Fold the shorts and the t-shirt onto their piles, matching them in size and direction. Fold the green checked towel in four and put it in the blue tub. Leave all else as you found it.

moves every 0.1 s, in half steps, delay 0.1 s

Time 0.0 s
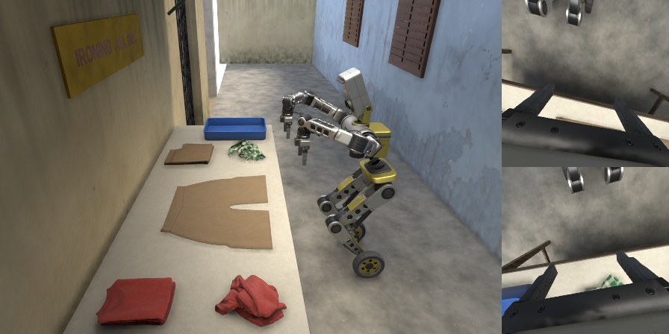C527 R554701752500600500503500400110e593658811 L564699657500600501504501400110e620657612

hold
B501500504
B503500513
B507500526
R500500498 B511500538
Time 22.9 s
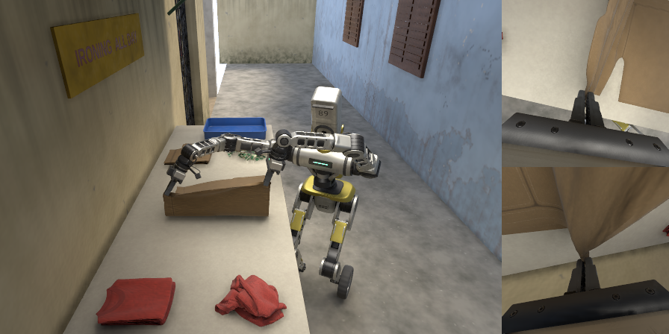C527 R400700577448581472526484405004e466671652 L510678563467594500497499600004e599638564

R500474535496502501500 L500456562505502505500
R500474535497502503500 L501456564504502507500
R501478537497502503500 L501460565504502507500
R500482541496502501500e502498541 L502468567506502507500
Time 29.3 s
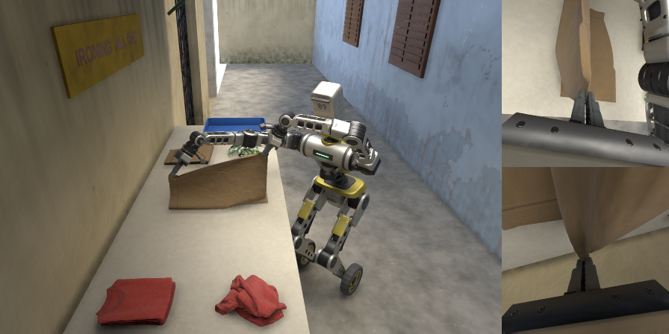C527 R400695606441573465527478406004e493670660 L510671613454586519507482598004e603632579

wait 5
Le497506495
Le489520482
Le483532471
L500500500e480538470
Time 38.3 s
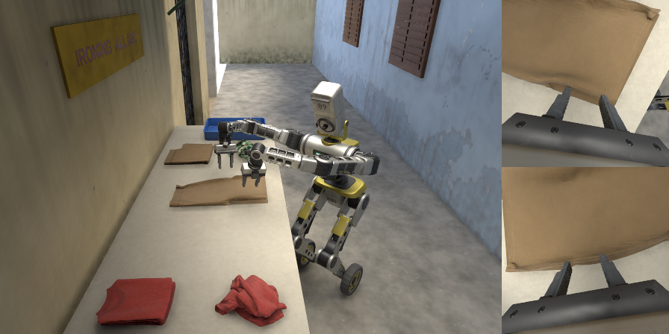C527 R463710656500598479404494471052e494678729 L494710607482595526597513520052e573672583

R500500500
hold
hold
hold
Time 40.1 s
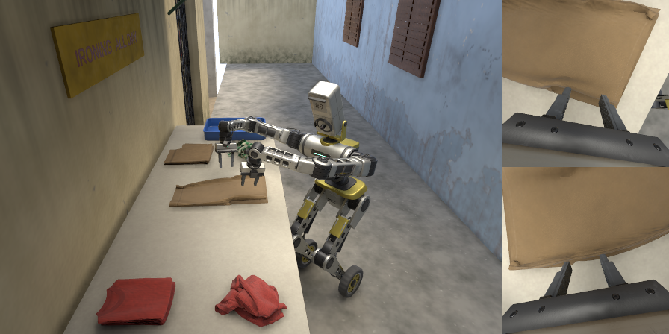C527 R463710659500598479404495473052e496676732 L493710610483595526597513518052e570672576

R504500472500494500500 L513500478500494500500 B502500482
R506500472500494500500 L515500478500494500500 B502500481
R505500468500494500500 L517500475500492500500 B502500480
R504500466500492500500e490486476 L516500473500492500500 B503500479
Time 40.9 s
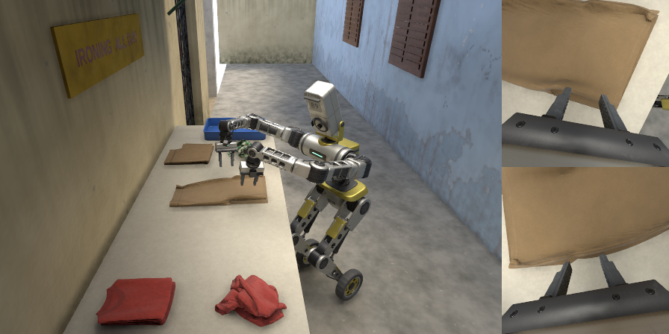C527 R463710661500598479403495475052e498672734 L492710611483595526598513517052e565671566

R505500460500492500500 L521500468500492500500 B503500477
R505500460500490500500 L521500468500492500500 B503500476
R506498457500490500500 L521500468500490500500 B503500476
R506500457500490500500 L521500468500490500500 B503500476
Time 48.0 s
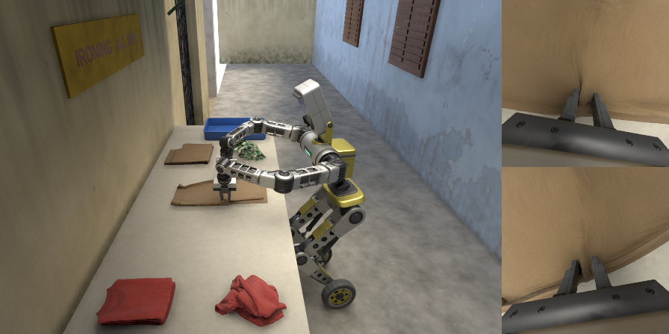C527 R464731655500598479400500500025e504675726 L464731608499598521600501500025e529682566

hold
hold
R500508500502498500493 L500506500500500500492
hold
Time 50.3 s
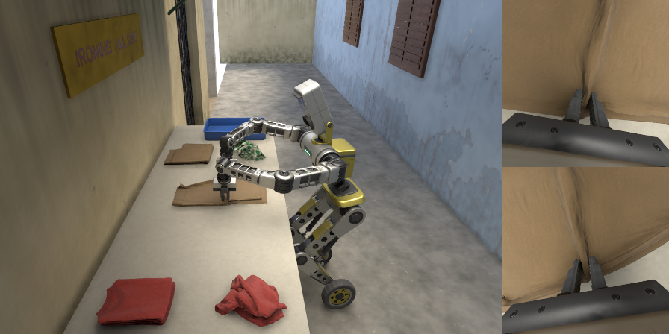C527 R463731655500598479400500500019e504675726 L463731608499598521600501500025e529682566

L500508500
hold
R500508500502500500510 L500508500500500498510
hold
hold
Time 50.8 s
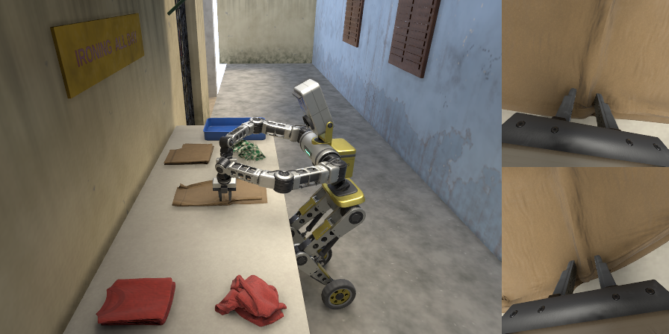C527 R464731655500598479400500500034e504675726 L463731608499598521600501500034e529682567

hold
R500508500500500498510 L502508500500500500510
hold
hold
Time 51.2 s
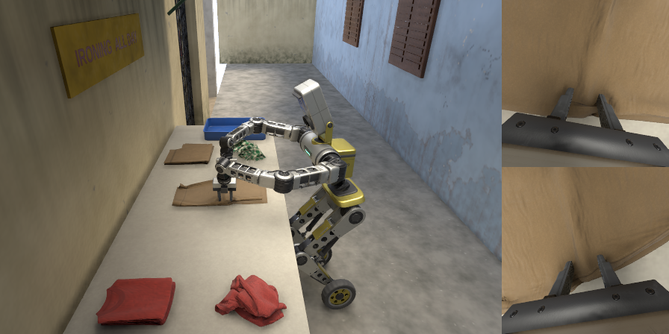C527 R464731655500598479400500500044e504675727 L464731608499598521600501500044e529682566

hold
R500508502502500500510 L500508498500498498510
hold
L500508500500500500500
hold
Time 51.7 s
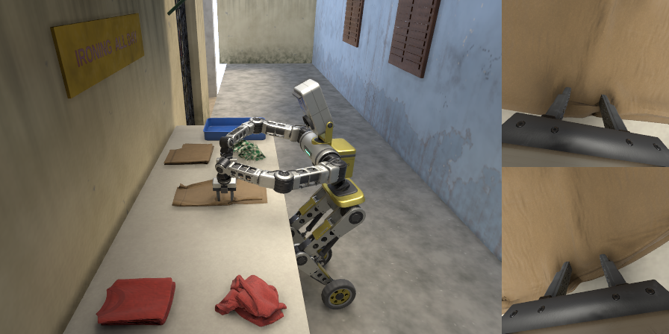C527 R464731655500598479400500500053e504675727 L463731608499598521600501500053e529682566

hold
hold
R498500500 L500500498
R499492502 L500490498
R499478502 L501478496
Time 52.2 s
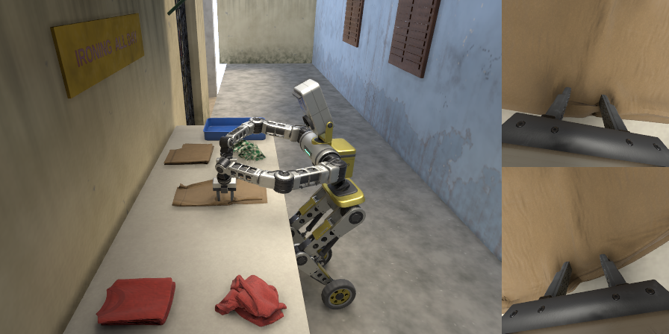C527 R463731655500598479400500500054e504675726 L463731607499598521600501500054e529682566

R501466506 L501466494
R501464512 L501466485
R498472519 L501472479
R498482519 L501482477
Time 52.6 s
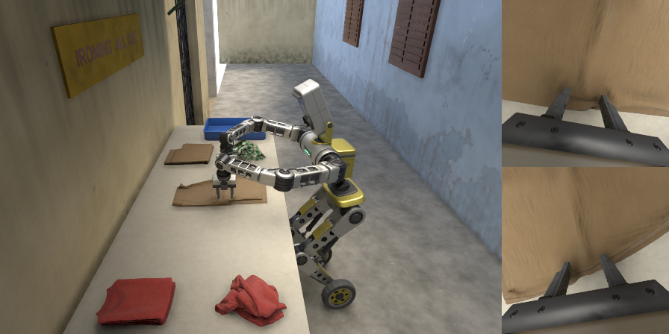C527 R463724658500598479400500500054e505672728 L464724605499598521600501500054e530679565

R499490515 L500490482
R500496508 L500496490
hold
hold
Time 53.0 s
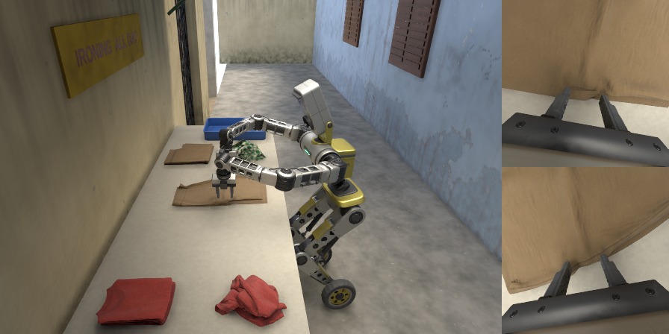C527 R463722660500598479400500500054e505672730 L464722602499598521600501500054e531678564

hold
R500508500500496500500 L500508500500498498500
R500516500500494500500 L500516498500496498500
R498524500500492502500 L500524498500492498500
R498528500499490502500 L501528498500490498500
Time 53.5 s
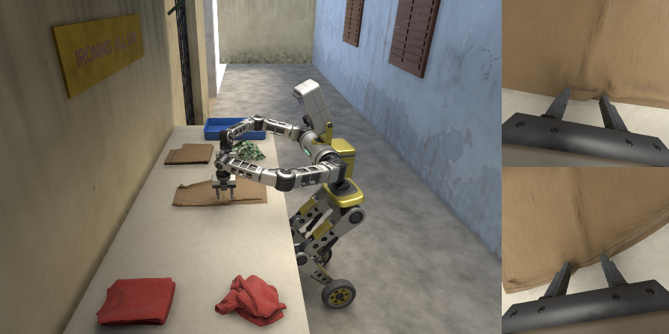C527 R463725660501598479400500496054e505673730 L464725601500598521600500504054e531679564

R499532502499488502500e499508502 L501530498500490498500
R500532502500488502500 L499530496500490498500
R500524500500490502500 L499526496500492498500
R500518500500494502500 L500520498500494500500
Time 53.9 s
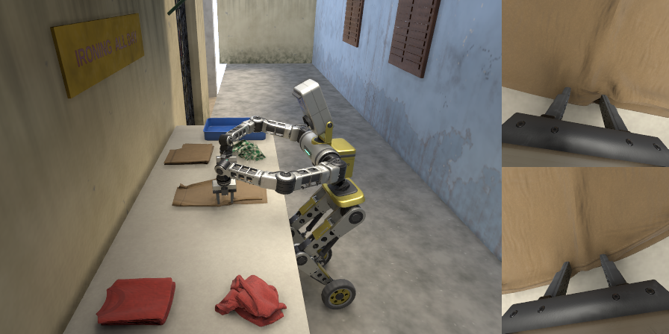C527 R463731660501598479401498487054e505675730 L464731601500598521599498511054e531682564

hold
R498512500 L501510498
hold
hold
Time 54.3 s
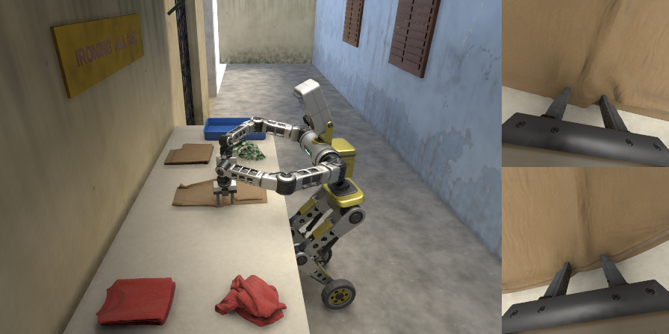C527 R463731660501598479401498487054e505675730 L464731601498598521599500512054e531682563

hold
R498512500500498502492 L500510498501500496492
hold
L501510498
hold
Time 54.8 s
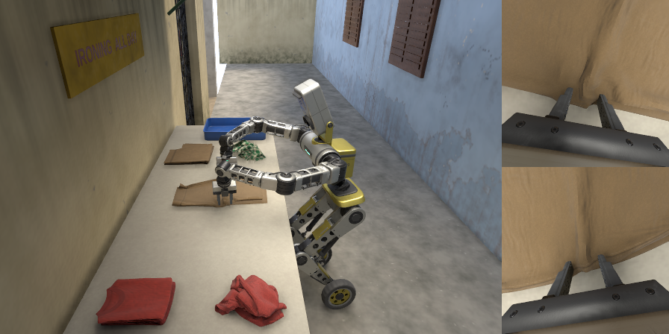C527 R463731660501598479401498486046e505675730 L463731601498598521599499512047e531682563

R498512500500502500492 L501510498500500498492
hold
R496510501500500502500
hold
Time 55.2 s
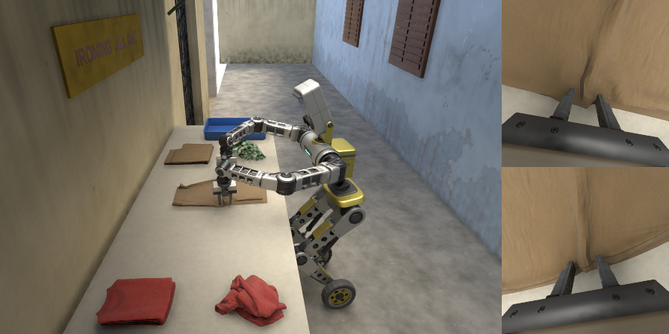C527 R464731660502598479401499486039e505675730 L463731601498598521599500512039e531682563

R496510501500500502493 L502510500499500496492
hold
hold
hold
R496510501500502502492 L504508499499500496493
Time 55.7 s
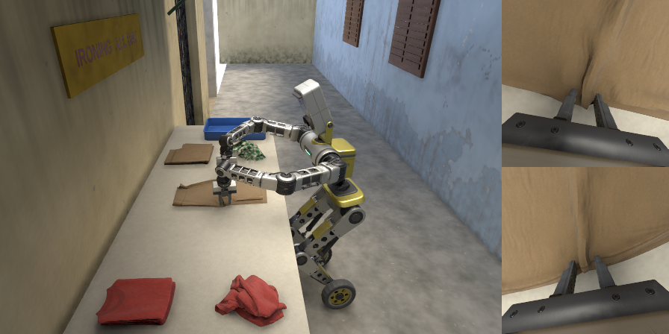C527 R464731660501598479401498486033e505675730 L463731601498598521599500512032e531682563

hold
hold
hold
R496510501500500500492 L502510500501500498491
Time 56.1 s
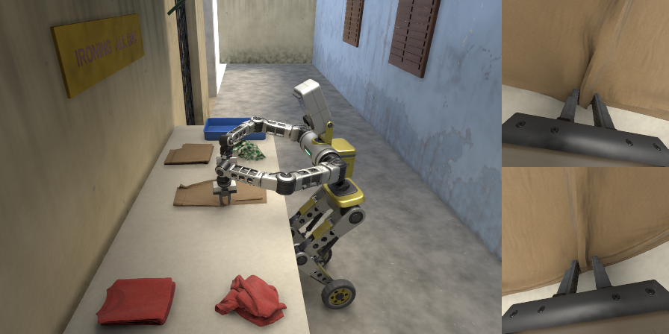C527 R463731660501598479401498486026e505675730 L464731601498598521599499512026e531682563

hold
hold
hold
R498510500500500502492 L502510500500500498492
hold
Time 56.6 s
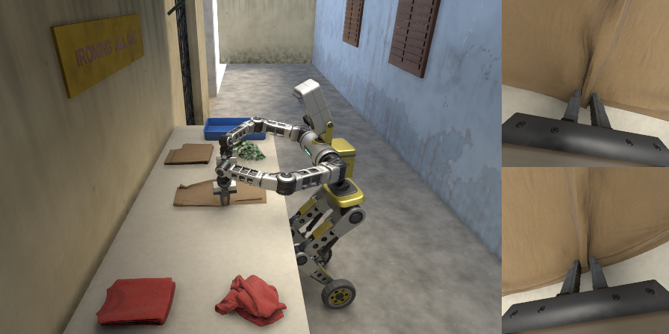C527 R463731660501598479401498486012e505675730 L464731601498598521599499512013e531682563

R498510500500500500494
R498510500500500500494
R498510500502500500495 L500510500500502498493
R498510500502502500495 L500510500500502498493
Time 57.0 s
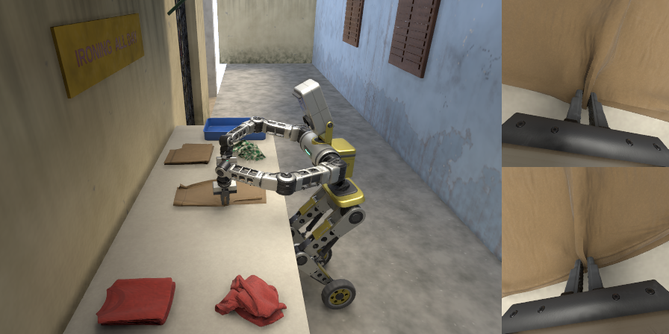C527 R463731660501598479401497486009e505675730 L464731601498598521599499512010e531682563

L500510498500500498495
R498510500500500500500 L500510498500500498495
hold
hold
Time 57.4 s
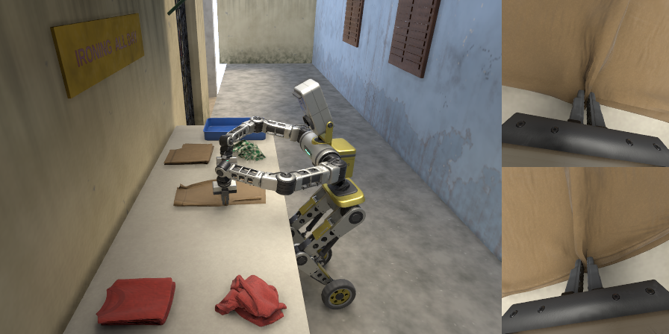C527 R463731660500598479401497486009e505675730 L464731601499598522599498512007e531682563

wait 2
R500510502500500500510
R500510502500500500517
R502510501
R504512499501500498513
hold
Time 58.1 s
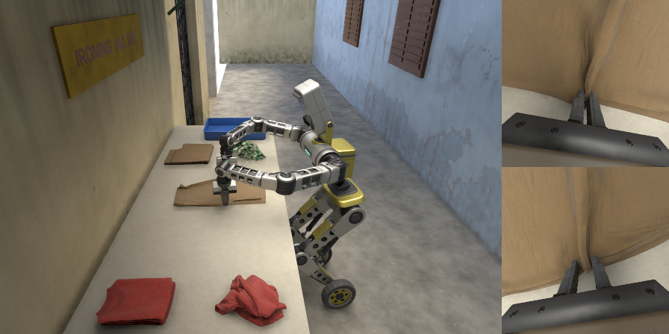C527 R463731660500598479401497486036e505675731 L464731601499598522599498512007e531682563

R504512501501500498514
hold
R506512501502500500513
hold
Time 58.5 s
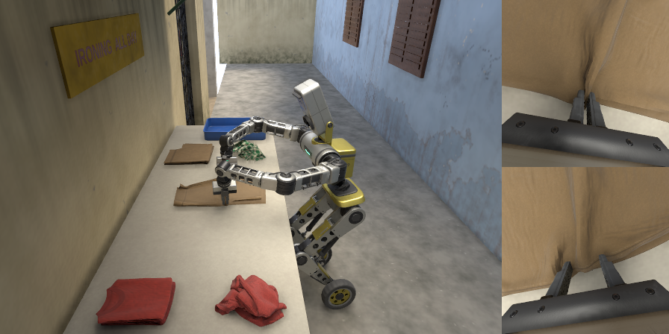C527 R463731660500598479401497486050e505675731 L464731601499598522599498512007e531682563

R504512501500500498514
R505512503
hold
hold
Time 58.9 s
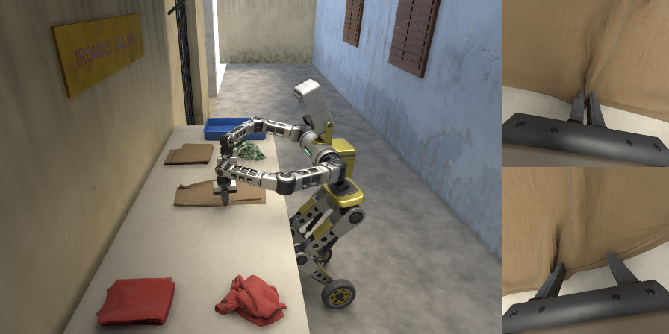C527 R464731661501598478401498486075e505675731 L464731601499598522599498512007e531682563

hold
R502504501502506500500
R502494501503514497500
R502480500503520497500
R500468500503526497492
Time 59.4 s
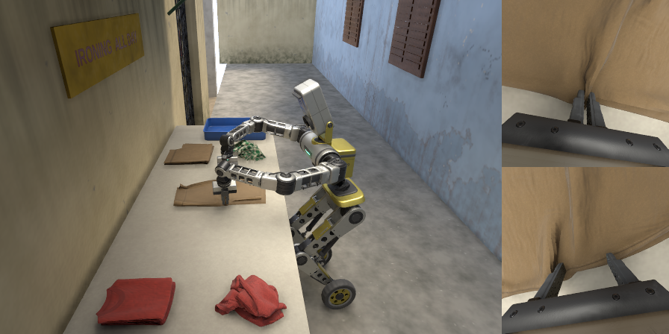C527 R464730661501598480400499491076e505675731 L464731601499598522599498512007e531682563

R500470500505532495500
R500476500504534493500
R500486500505536495500
R498494500505536497495
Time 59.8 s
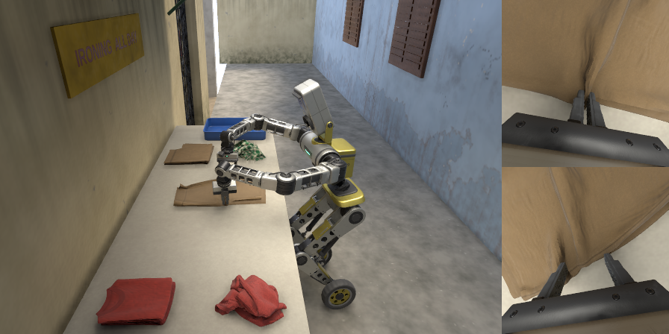C527 R465724661500599483402503517068e506670729 L464731601499598522599498512007e531682563

R500496498503534497500
R500496498503536497500
R500498500505536497500
R498498500505534497494
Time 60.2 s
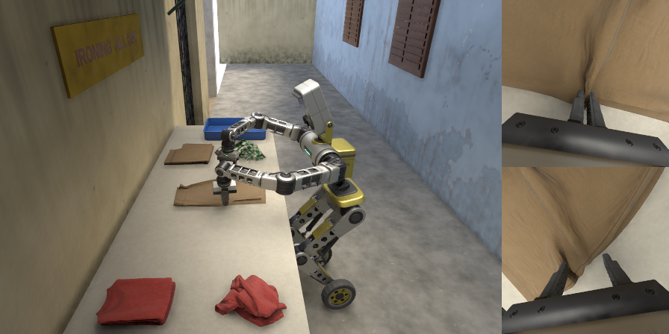C527 R465722661498599486410504544063e506668728 L464731601499598522599498512007e531682563

R498498500503534497500
R500498500503536497500
R500498500505536497500
R500498498505536497495
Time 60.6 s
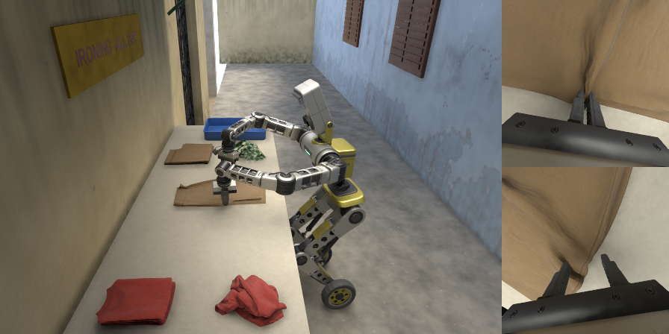C527 R465722661497599490425505566057e506666726 L464731601499598522599498512007e531682563

R498500500503536497500e502486489
R500500500503534497500
R500500500505534497500
R498500500505536497500
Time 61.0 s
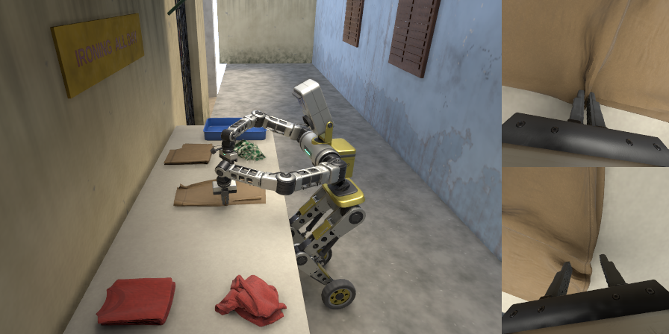C527 R465721661497600494446504584052e506664724 L464731601499598522599498512007e531683563

R498500500503536497500
R500500500503534497500
R500502500503532497500
R498502500503528497490
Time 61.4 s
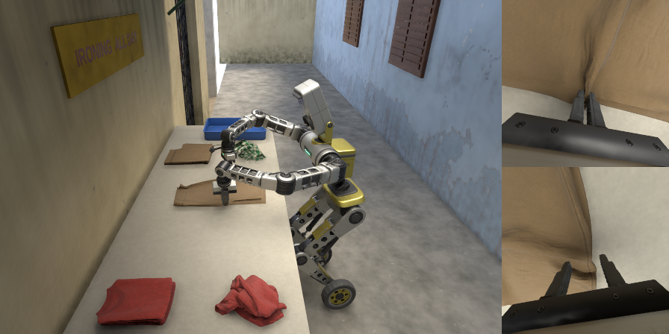C527 R465721661499600498471502596052e506663722 L464731601499598522599498512007e531682563

R498500500503522497500
R500500498502516500500
R500502498502508500500
hold
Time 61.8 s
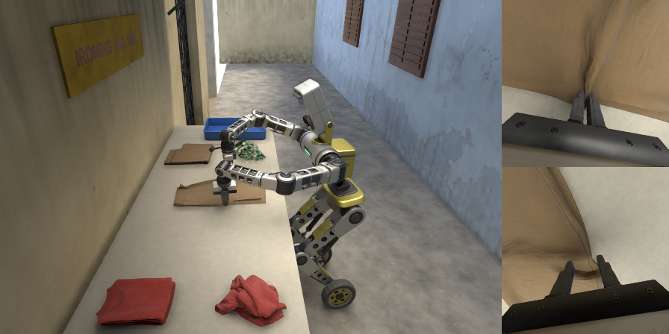C527 R465721661499600500486500599042e506663720 L464731601499598522599498512007e531683563

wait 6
R498502500
hold
hold
hold
R498508499498500500500
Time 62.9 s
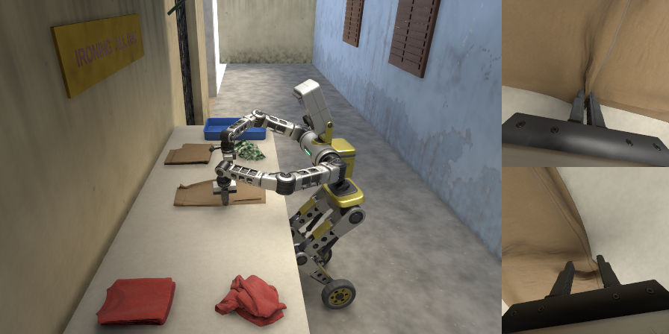C527 R465721661500600500486500599042e506663720 L464731601499598522599498512007e531683563

R498518499496500499500
R500528498494500499500
R500532498494500499500
R498534499493500498500
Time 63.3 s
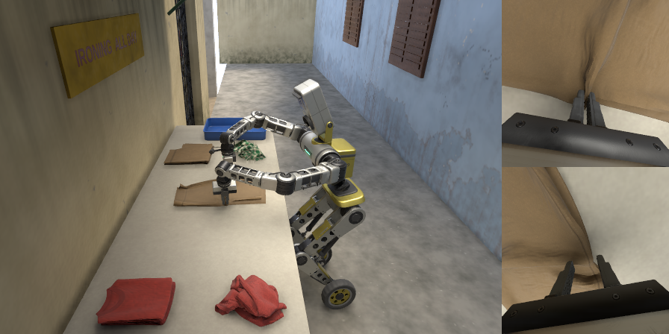C527 R465726661500600496486504599042e505666722 L464731601499598522599498512007e531683563

R498536499493500498500
R498528499494500499500
R500520498
R500512498498500500500
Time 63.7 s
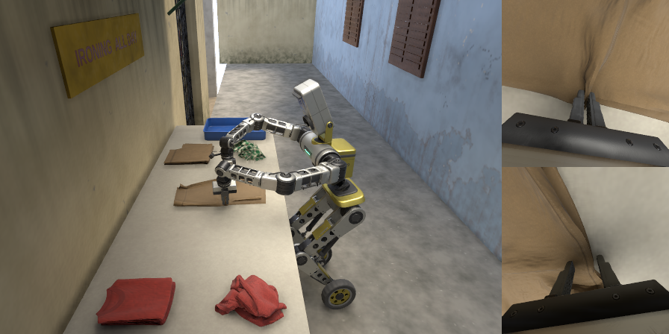C527 R464732661501600492486508599042e505669724 L464731601499598522599498512007e531682563

hold
hold
R499510496500500498494
R501510494500500498488
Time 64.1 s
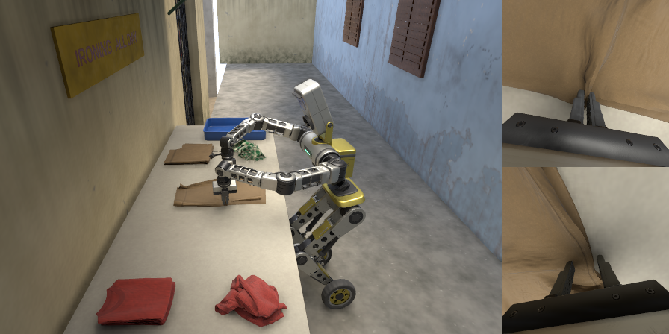C527 R464732661501600491486509599037e505669724 L464731601499598522599498512007e531683563

R501510494
R501510496502500500492
R501510494
R501510494502500500493
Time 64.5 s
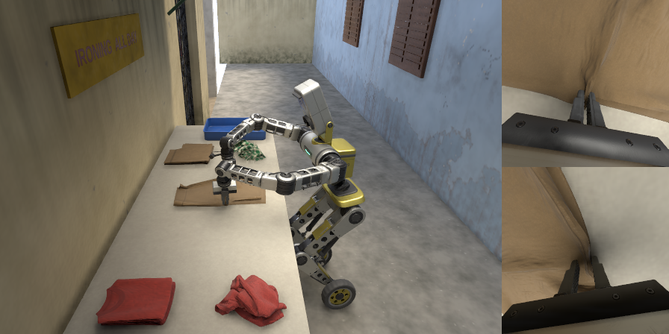C527 R465732660501600491486509599023e505669723 L464731601499598522599498512007e531683563

R502510491
R501510494501500498494
R501510494
R501512494500500500493
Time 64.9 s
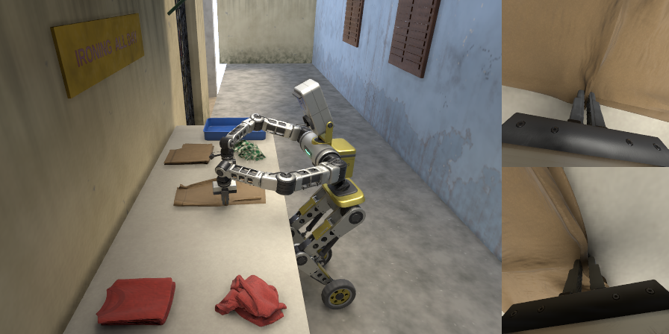C527 R465732658501600491486509599013e504669722 L464731601499598522599498512007e531683563

R502512489500500500493
R501512487502498500495 L499510496
R502512489
R501516494500500498500
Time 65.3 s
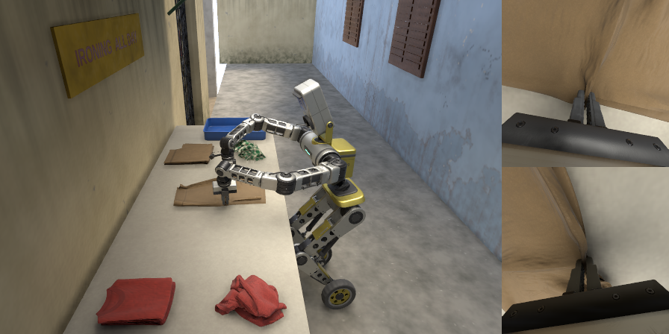C527 R465731657500600492486508599005e504669721 L464731601499598522599498512007e531683563

R501516496
hold
hold
R501508496 L499502496
R501498496498502499500 L499492496
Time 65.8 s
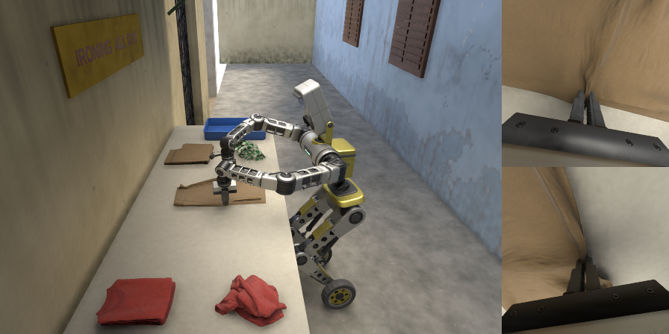C527 R465731657501600491486509599003e504669721 L464731601499598522599498512006e531682563

R498484500498504499500 L499478496498502500500
R499466502498504499500 L500464498499504502490
R500452502496506501500 L500452498500506502500
R500448502496506501500 L500448498500506500500
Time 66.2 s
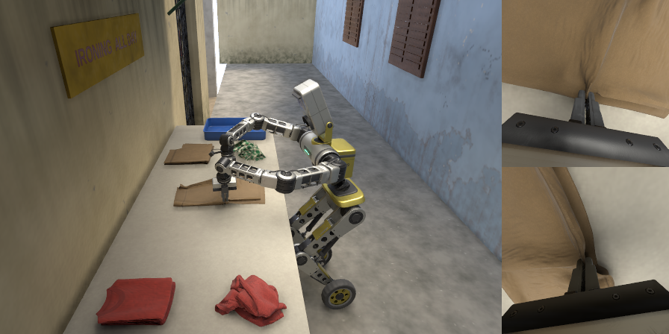C527 R465726657501599489489511599003e505667722 L464725601499598521600499510005e531680563

R501448504496506499500 L500448500498506500500
R500450502496506499500e510474506 L500450500
R499452502496506499500 L500454498500504500500
R499458502496506499500 L501460498500506502500
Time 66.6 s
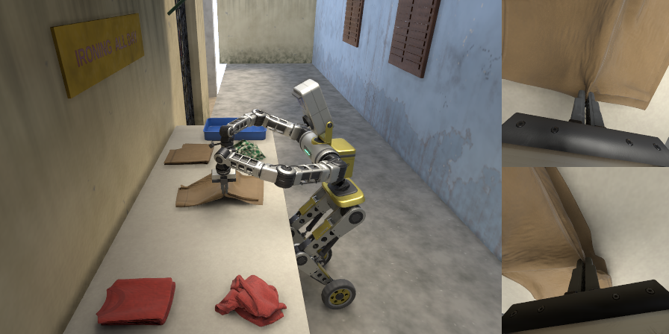C527 R465713657501599484494516599003e507661724 L464713601499598521600499506004e531674566

R500468502 L500470500
R500478502498502500500 L500476500500502500500
R500488502 L500488500
hold
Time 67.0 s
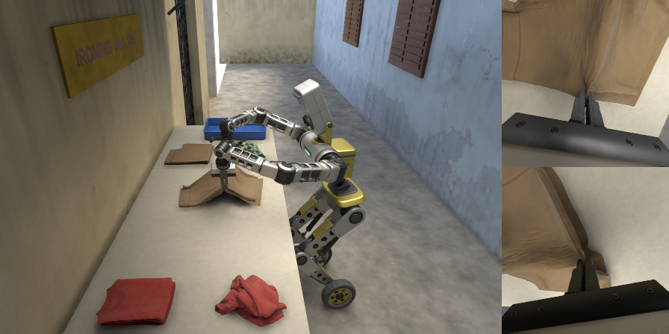C527 R465708657500598482496518598003e508659725 L464708601499598521600500504004e530671567

hold
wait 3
R501506494
R501510485
R501516479498500499500
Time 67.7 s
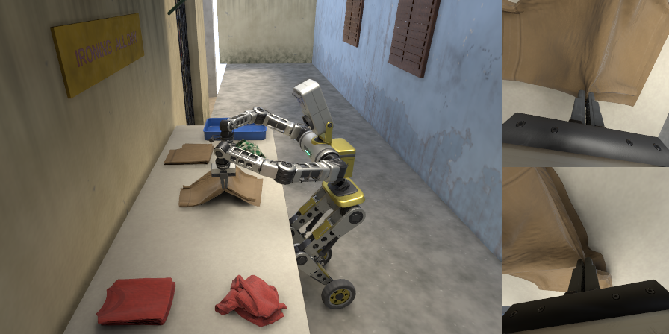C527 R465709656500598483496517598003e507660724 L464708601499598521600500504004e530671567

R502522473
R501530469496500501500 L500498500
R501536469496502501500
R502538475496500501500
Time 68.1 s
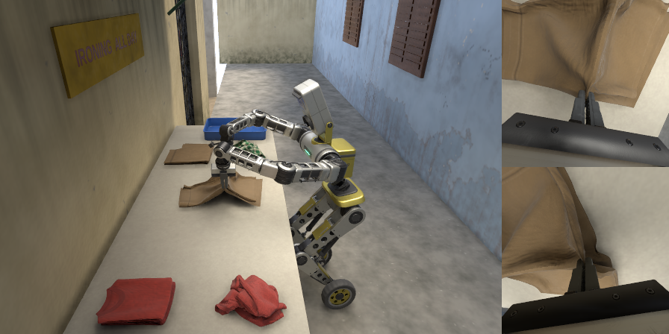C527 R465714651501598480496520598003e506662721 L464708601499598521600500504004e530671567

R501540479496500501500
R500538484494500499500
R501536485
R500528492496500501500
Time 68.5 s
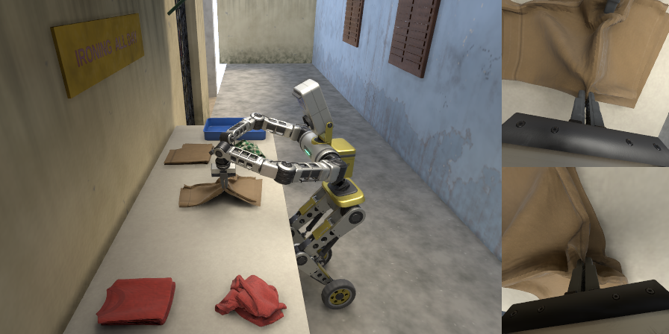C527 R465723646501597477496523597003e504667719 L464708601499598521600500504004e530671567

R501520496
R500510498
hold
hold
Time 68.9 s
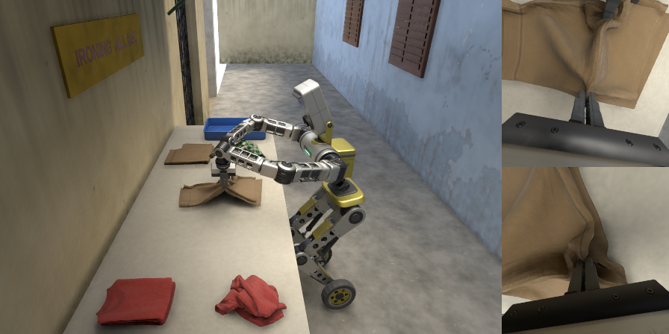C527 R465726645500597476496524597003e504669719 L464708601499598521600500504004e530671567

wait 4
R502498500
hold
hold
hold
R500500498500500500509
R501498494500500500524
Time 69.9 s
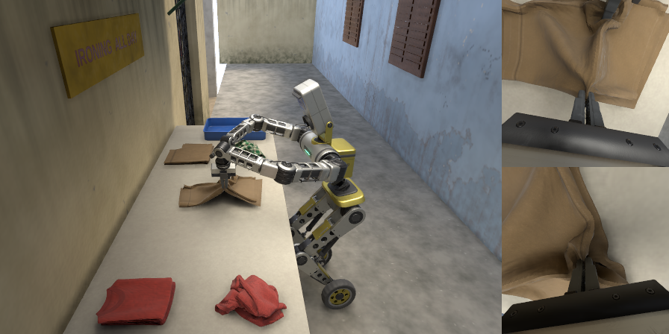C527 R466726645500597476496524597003e504668719 L464708601499598521600500504004e530671567

R501494494500494500500
R499488496502488500506
R499470506502478500500
R499452515502470501506
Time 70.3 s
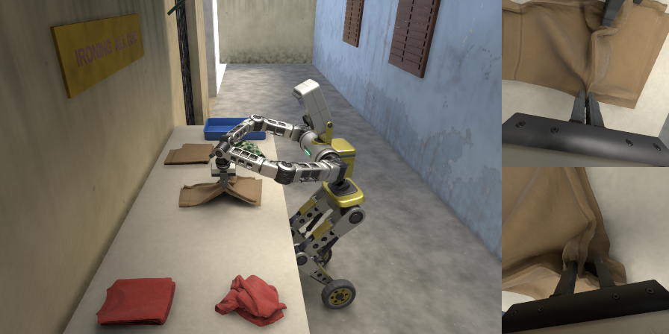C527 R466724644503597477490523597033e504668717 L464708601499598521600500504004e530671567

R499446521502466501500
R500452518504466501500
R500472516503466503500
R499490513499466506504
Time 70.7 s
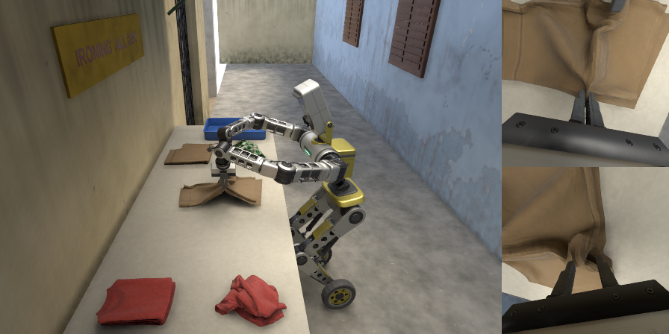C527 R465713648507598480465521591039e505665717 L464708601499598521600500504004e530671567

R498500511498466507500
R500500508498468509500
R500500508498468509500
R500500508498466509500
